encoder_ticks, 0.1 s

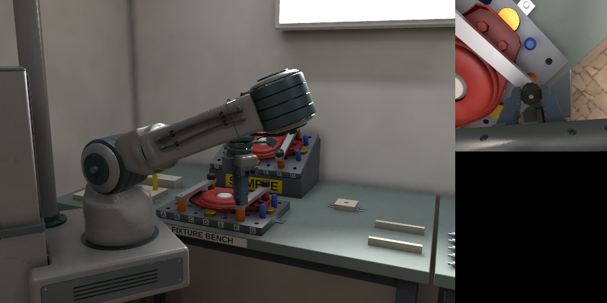R joints 55 69 95 136 -72 78 -97, 388 63 85, 1 -1 -100, -5 -100 1, 27. Torso joints 500. Base. Camera -140 -925 455, 44 87 -22, 90 -45 0
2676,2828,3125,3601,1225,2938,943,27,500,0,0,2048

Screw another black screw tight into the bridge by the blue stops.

2675,2789,3108,3598,1245,2903,1186,0,499,0,0,2048
